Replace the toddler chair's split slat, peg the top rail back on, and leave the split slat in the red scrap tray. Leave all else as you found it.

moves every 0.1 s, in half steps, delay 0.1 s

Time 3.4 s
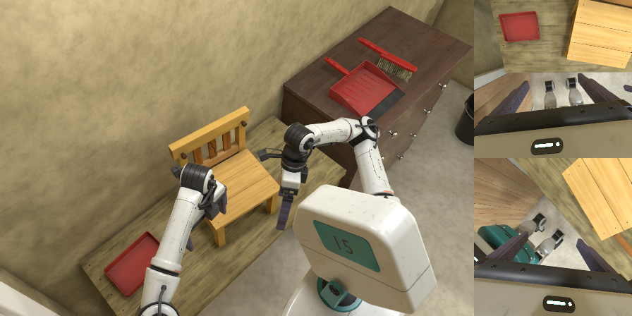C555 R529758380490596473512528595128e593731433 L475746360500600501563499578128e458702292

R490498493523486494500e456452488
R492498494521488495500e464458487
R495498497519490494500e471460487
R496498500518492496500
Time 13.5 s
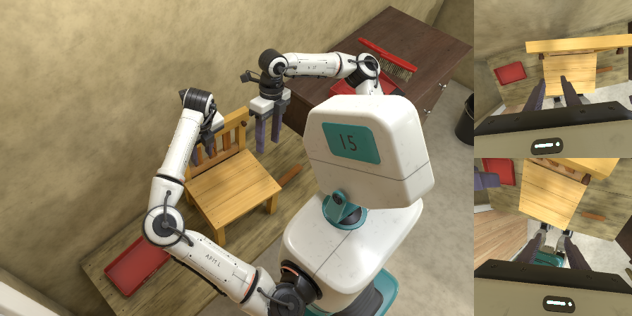C555 R518735424497595470572523565060e589696463 L469735413493599511579498561040e458688337

R437490516476558494500 L458512516506510506500
R436490514478558495500 L465510511504508505500
R436492514478558495500 L477506506504504505500
R438492515476558494500 L487504502504502502500
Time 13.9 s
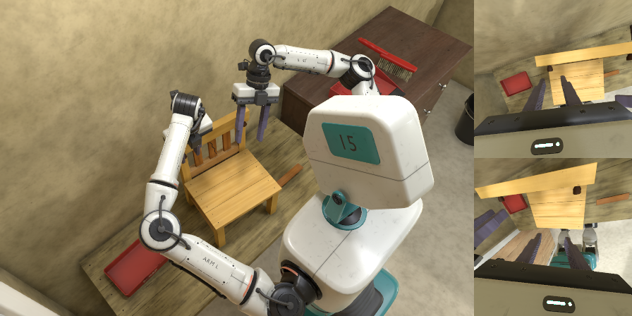C555 R504732428485589457594527522060e585697462 L460738416490598516583499556040e456691335

R437492516476558494500 L495502502
R436494518476558494500
R439498517476560494500
R437502516476560494500
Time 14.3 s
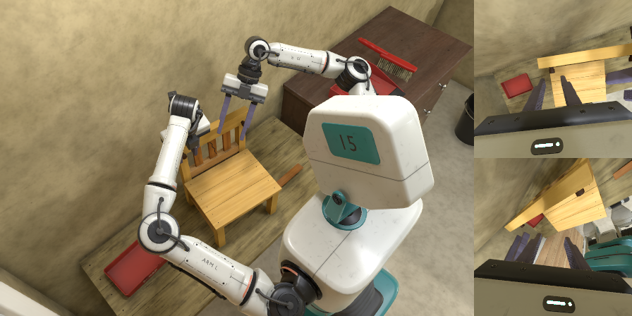C555 R490731431469581451594521475060e583699462 L459738417490598517584499555040e455692334

R435502520477558497500
R436502523477558497500
R439502522478556495500
R445500518480550496500
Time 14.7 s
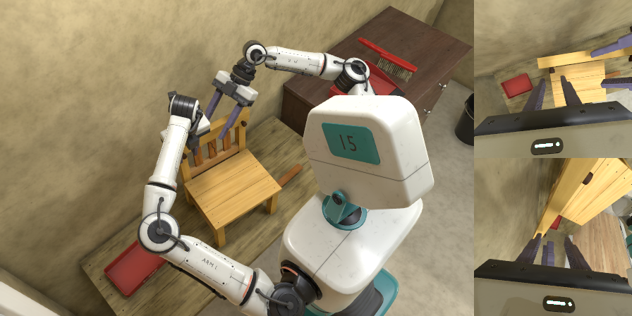C555 R476732435451574455574508433060e583700463 L459738417490598517584499555040e455691334

R459500512486536497500
R476502507492522498500
R489502503496510500500
R497500501
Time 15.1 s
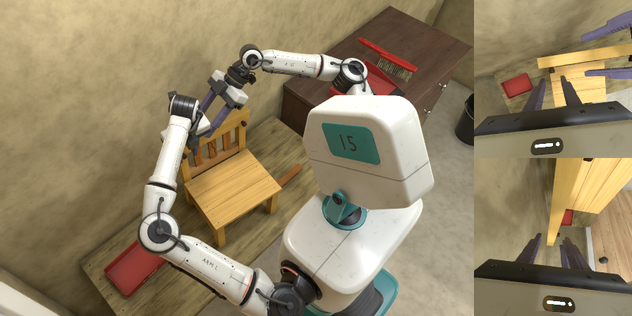C555 R469732438442571460556499417060e581700462 L459738417490598517584499555040e455691334

hold
hold
hold
R495514497 L497508505
R490530493 L493520512
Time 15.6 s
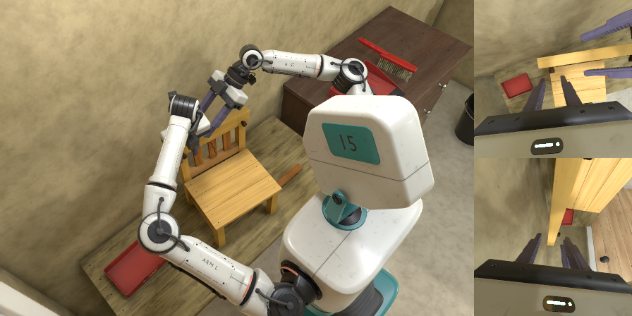C555 R468732438442571460556499417060e581700462 L459738417490598517584499555040e455691334

R483546489 L488532518
R482554488 L484540521499498502500
R483546489 L487536516
R486532492 L493526510
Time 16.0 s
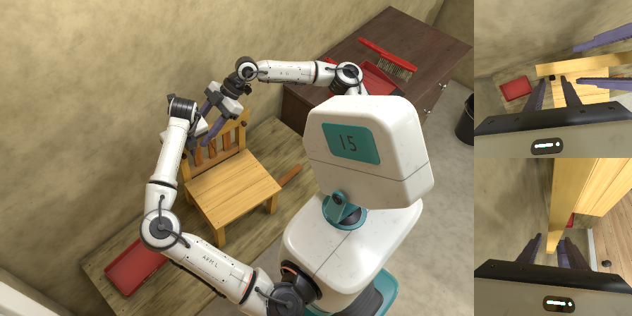C555 R465742435442571460556499417060e579704462 L456746421489598517583500556040e455695337

R493516496
hold
hold
L500500500
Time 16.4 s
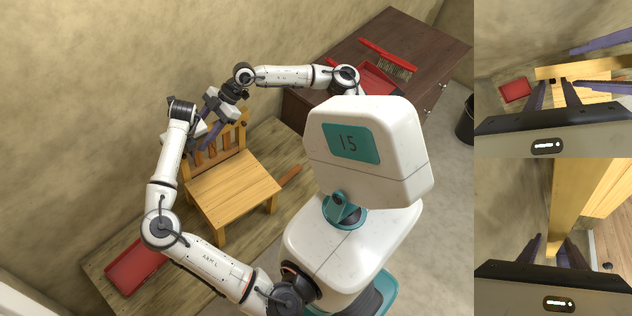C555 R463745435442571460556499417060e577706462 L456748422489598517583500556040e455696338

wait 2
R500500500500500500460 L500500500500500500460
R500500500500500500460
R500500500500500500460
hold
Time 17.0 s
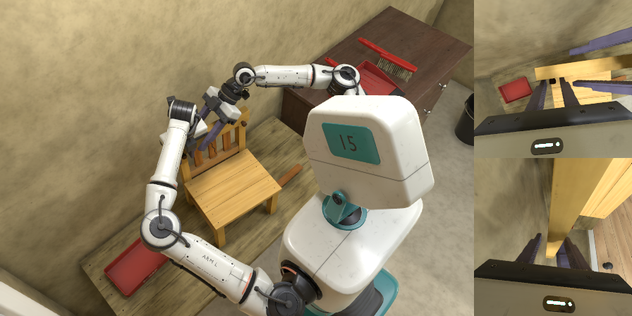C555 R463745435442571460556499417056e577706462 L455748422489598517583500556024e455696338

R500500500500500500460
R501500498500500500474
L503500499
L506500494
L509498487
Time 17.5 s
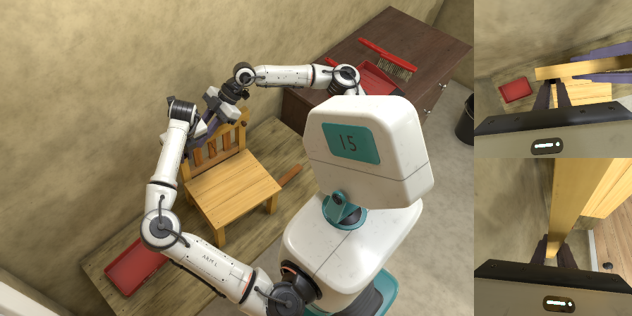C555 R463745435442571460556499417026e577706462 L455748422489598517583500556015e455696338

L515500481
R500500504 L521500477
L524500476
L524502476e497490485
